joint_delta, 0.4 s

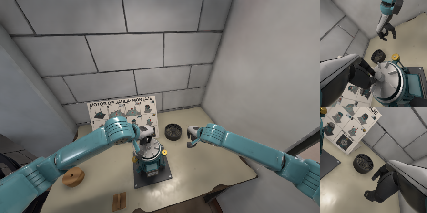R joints 45 46 -61 116 25 -74 59, 470 -186 904, 0 0 -100, 100 8 0, 23, tips 15 20 124, 15 73 125, 6 43 74. L joints 49 28 -59 122 34 -85 34, 420 49 971, 0 4 -100, -80 59 2, 0, tips 10 -49 119, 17 -54 123, 6 -45 62. Torso joints 362. Base. Camera 136 -3 1429, 77 -3 -63, -4 -100 0

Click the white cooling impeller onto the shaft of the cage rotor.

R499501500502500500501501t500500500i500500500m500500500 L501499500506504495503500t507499500i502509496m500501505 B500500500
